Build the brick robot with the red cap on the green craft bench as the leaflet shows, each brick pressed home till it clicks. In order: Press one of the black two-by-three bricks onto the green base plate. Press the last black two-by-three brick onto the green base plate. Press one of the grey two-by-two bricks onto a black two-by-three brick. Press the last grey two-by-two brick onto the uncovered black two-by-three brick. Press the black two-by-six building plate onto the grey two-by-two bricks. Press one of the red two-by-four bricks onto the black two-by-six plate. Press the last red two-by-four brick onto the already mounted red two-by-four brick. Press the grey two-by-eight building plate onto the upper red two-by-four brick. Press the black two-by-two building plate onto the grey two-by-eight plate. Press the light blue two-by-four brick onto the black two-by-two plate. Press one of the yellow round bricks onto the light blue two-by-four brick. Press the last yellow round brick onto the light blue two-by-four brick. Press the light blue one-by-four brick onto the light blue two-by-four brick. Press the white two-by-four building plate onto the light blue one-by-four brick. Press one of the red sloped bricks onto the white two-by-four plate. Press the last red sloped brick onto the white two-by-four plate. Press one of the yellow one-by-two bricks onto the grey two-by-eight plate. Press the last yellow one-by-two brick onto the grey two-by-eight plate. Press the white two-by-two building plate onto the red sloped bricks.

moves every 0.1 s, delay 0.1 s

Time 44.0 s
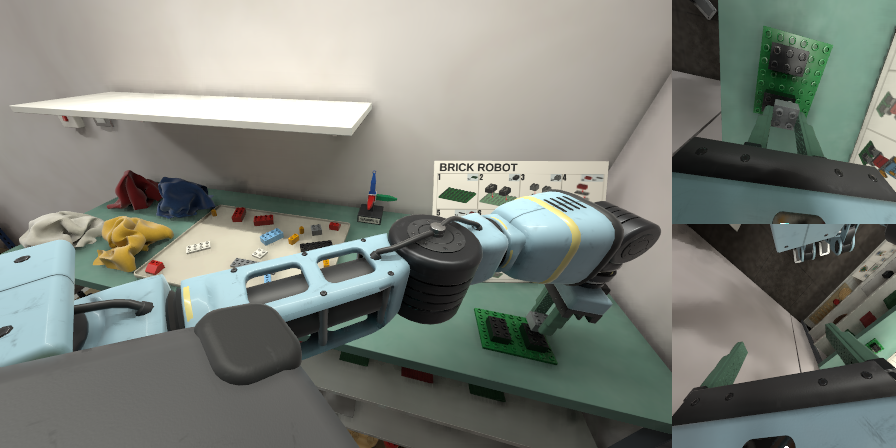C535 R580529192500600499436500577110e571496119 L601608325500600500526500597031e527551303 E550534

L497500507500497500500 B497509487
L497500507500497500500 B497511485
L497500508500497500500 B496512483
L496500509500496500500 B496513481
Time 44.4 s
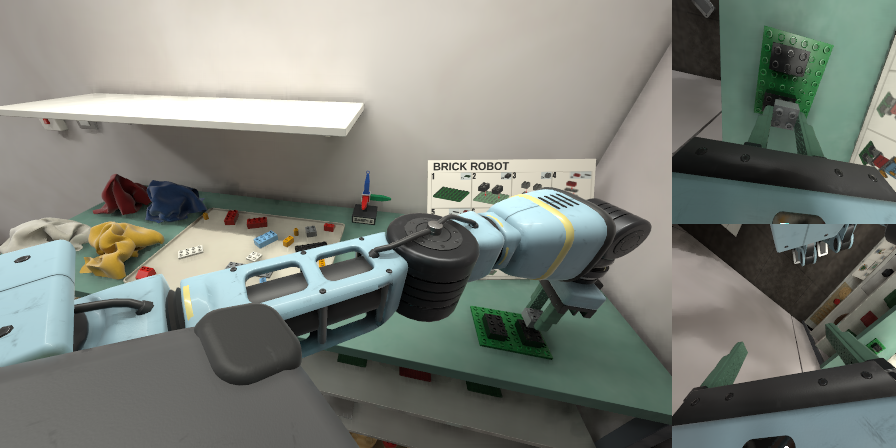C536 R580529192499600499436500577110e570496119 L599609328500600500521500598031e526552305 E550534

L495500509500496500500 B496514480
L495500509500496500500 B495515479
L495500509500496500500 B495515478
L495500509500495500500 B495515478
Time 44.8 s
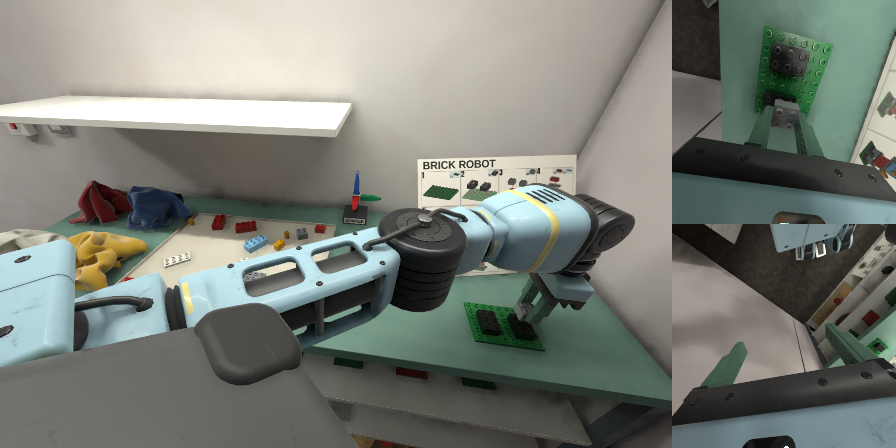C536 R580529192499600499436500577110e572496119 L598609331500600500515500599031e524552307 E550534

L495500509500495500500 B495515478
L495501509500496500500 B495515478
L494500510500496500500 B496515479
L495500508500496500500 B496515479
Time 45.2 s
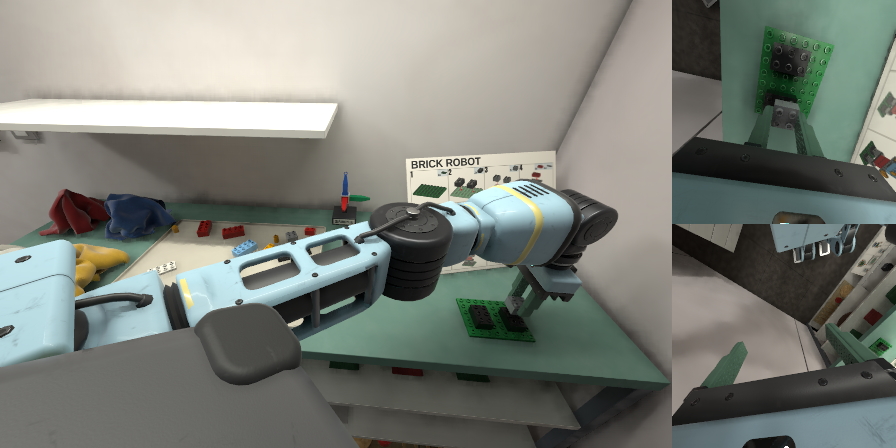C536 R580529192500600499436500577110e572496119 L595609335500600500509500600031e522552311 E550534

L495500508500496500500 B496514481
L496500507500497500500 B496512482
L496500506500497500500 B496511484
L497500505500497500500 B497509486
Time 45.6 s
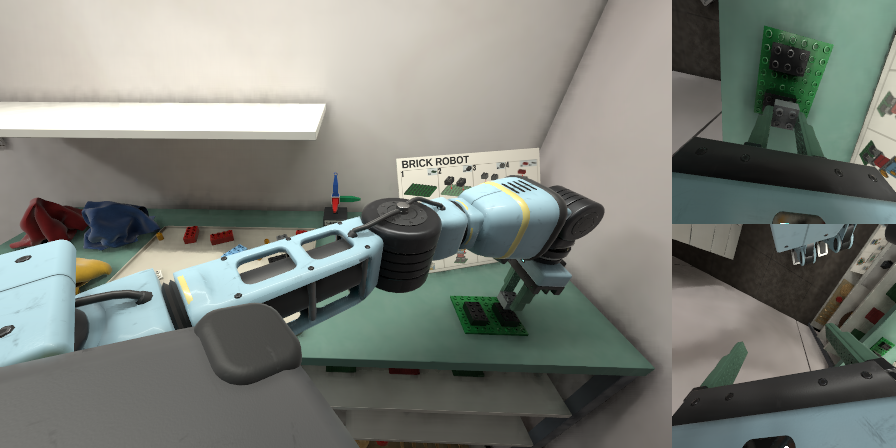C536 R580528192500600499436500577110e572496119 L594608338500600500504500600031e520552314 E550534

L497500504500498500500 B497508489
L498500504500498500500 B498506491
L498500502 B498505493
L499500501 B499503496
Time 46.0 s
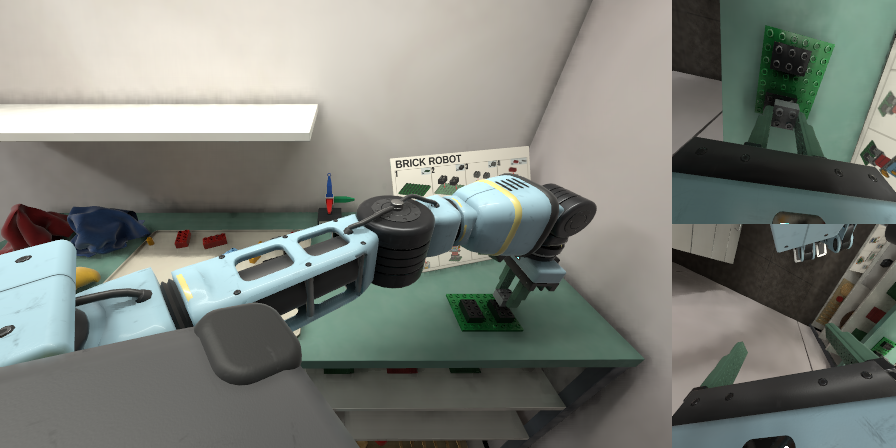C536 R580528192500600499436500577110e570496119 L592608340500600500500500600031e519552317 E550534

hold
hold
hold
L500500500
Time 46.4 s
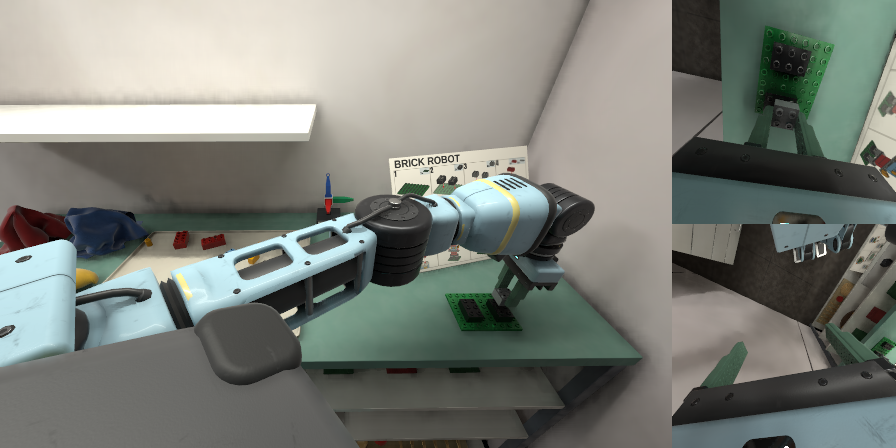C536 R580529192500600499436500577110e570496119 L592608340500600500500500600031e519552317 E550534

hold
hold
hold
hold
R500502500e504504501 L500499500
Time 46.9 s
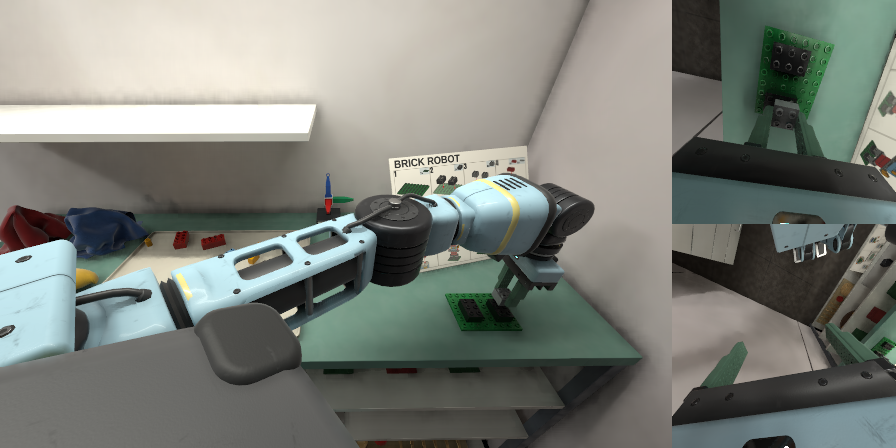C536 R580529192500600499436500577110e570496119 L592608340500600500500500600031e519552317 E550534

R500505501e509511502 L500498500e498502504
R501510501e512517502 Le498504507
R501514500500500501500e512521502 Le497506508
R500516500e511523502 Le497508509
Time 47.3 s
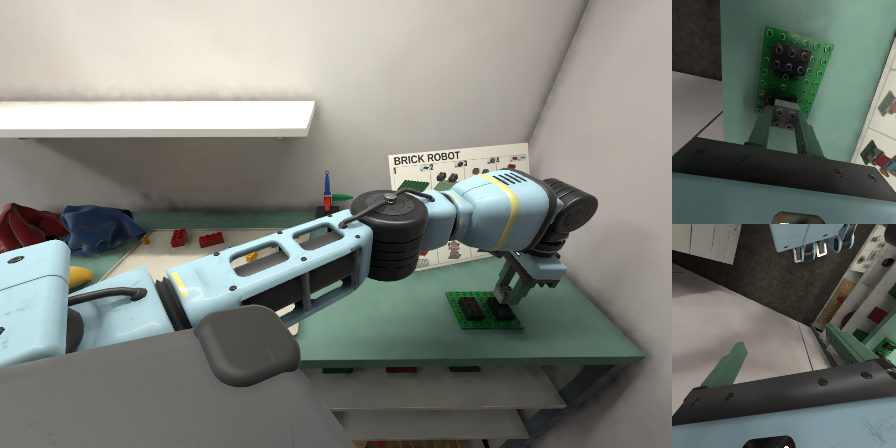C536 R579529191500600499436501577110e573497119 L591605340500600500500500600031e517550318 E550534

R499517500e509525503 Le498509508
R499517500e508524502 Le499509507
R500516500e507522502 L500499500e499508506
R500514500e506519501 L500500500e499507504
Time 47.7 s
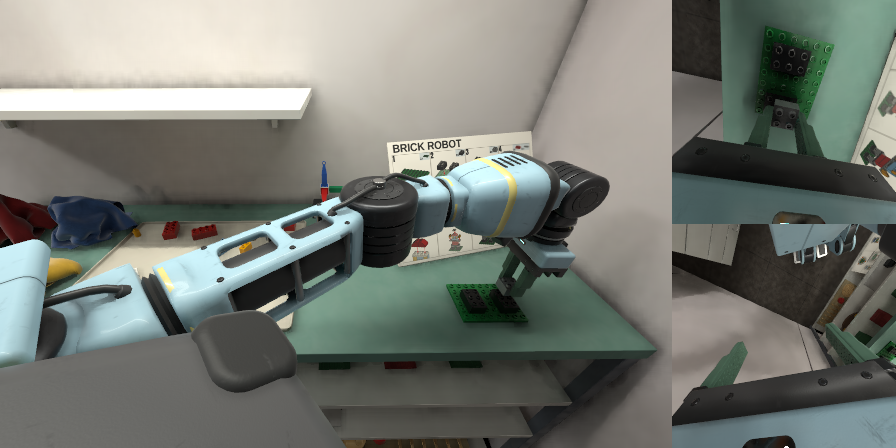C536 R577528189499600499436500577110e575499118 L589597338500600500500500600031e514545320 E550534

R499511499e504515501 L500502500e500507503
R499507499e503510500 Le500504501
R499503500500500499500e502505500
R500501500
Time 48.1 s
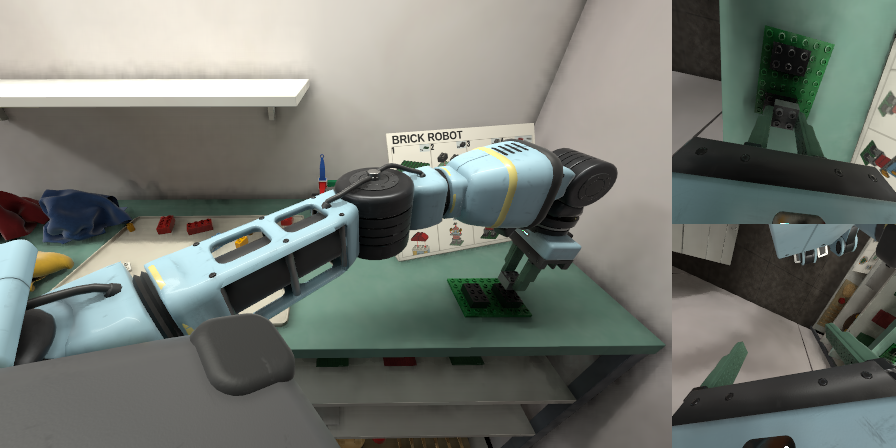C536 R576527188499600499437500577110e576501117 L588592337500600500500500600031e513543320 E550534

hold
hold
E498500
E493499
E490499
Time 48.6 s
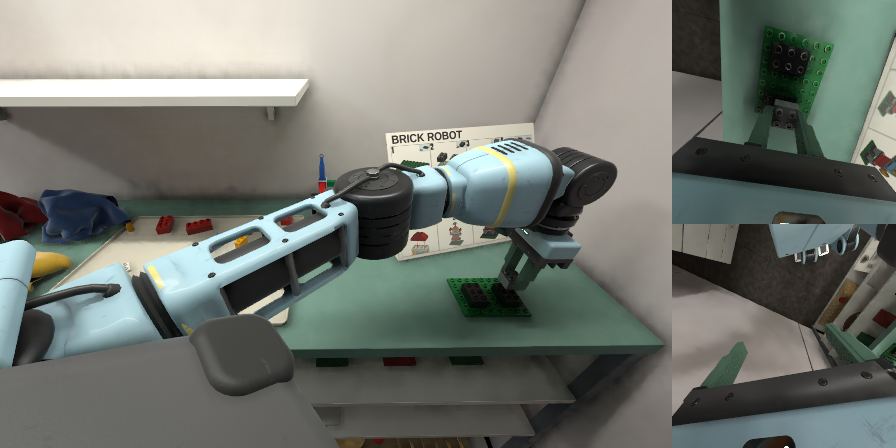C536 R576527189500600499436501577110e577501118 L588592338500600500500500600031e513543320 E550534

hold
hold
hold
hold
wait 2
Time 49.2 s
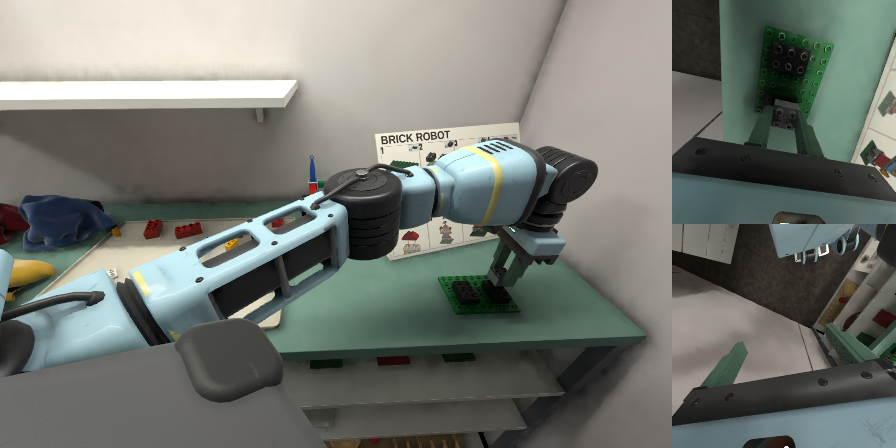C535 R577527191500600499434501575110e580501120 L584592340500600500496500600031e510543321 E548534

hold
L500503500
L499506500500499500500
L499506500
L499504500
L500503500
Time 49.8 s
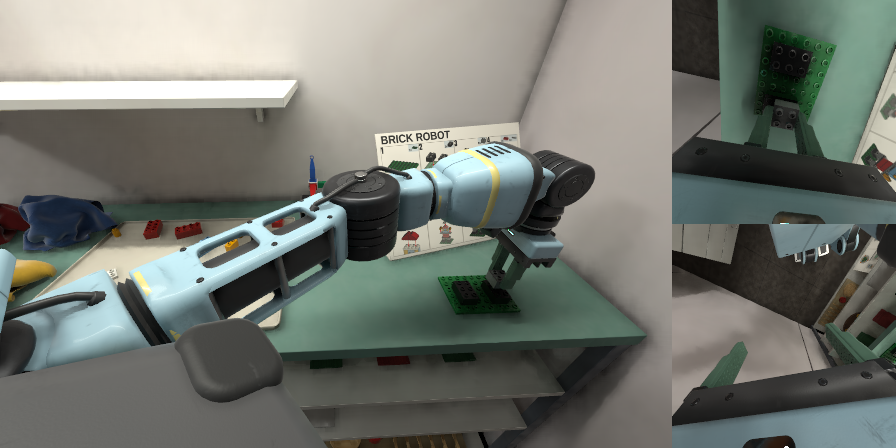C535 R577527191500600499434501575110e580501120 L584594340500600500495500600031e509544321 E548534

L500504501
L500504500
L500504500
L500507500
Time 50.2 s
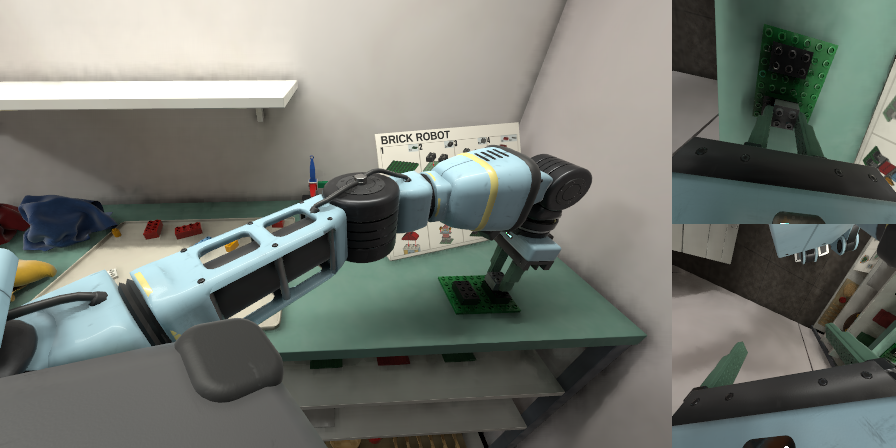C535 R577527191500600499434501575110e580501120 L584595340500600500495500600031e509545321 E548534

L500510500
L500510500
L500507500
L500504500
L500501500
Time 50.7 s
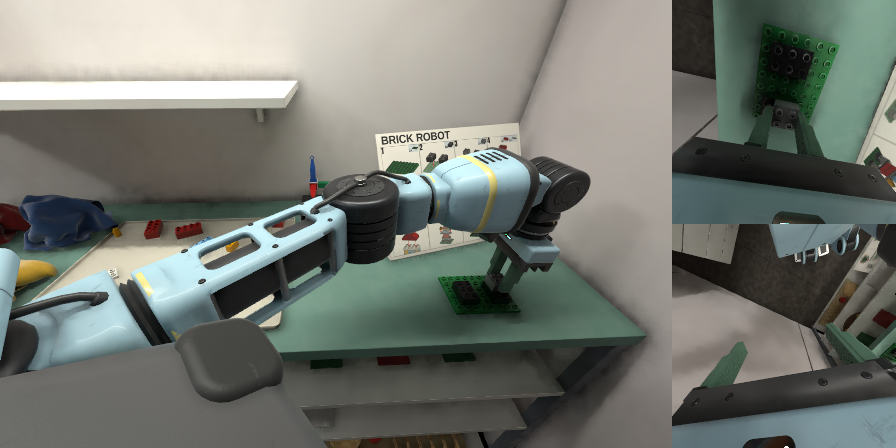C535 R577527191500600499434501575110e580501120 L584596341500600500495500600031e509546322 E548534

L500500500
hold
hold
L500500500500500500514
